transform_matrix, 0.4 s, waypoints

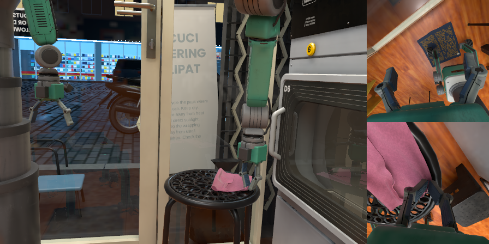R 464 -479 476, 0 -1 -100, -61 -79 1, 3. L 441 172 630, 0 0 -100, 0 -100 0, 116. Base. Camera -419 -417 811, 97 17 -16, 18 -98 4
right matrix: 0.793 -0.609 -0.002 0.464 -0.609 -0.793 -0.006 -0.479 0.002 0.006 -1.000 0.476; gripper: 0.003
left matrix: 1.000 0.000 -0.002 0.441 0.000 -1.000 0.001 0.172 -0.002 -0.001 -1.000 0.630; gripper: 0.116
base: 0.000 0.000 0.000

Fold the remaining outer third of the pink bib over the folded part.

right matrix: 0.792 -0.611 -0.003 0.459 -0.611 -0.792 -0.007 -0.481 0.002 0.008 -1.000 0.476; gripper: 0.000
left matrix: 1.000 0.000 -0.001 0.441 0.000 -1.000 0.000 0.172 -0.001 0.000 -1.000 0.630
base: 0.000 -0.001 0.000
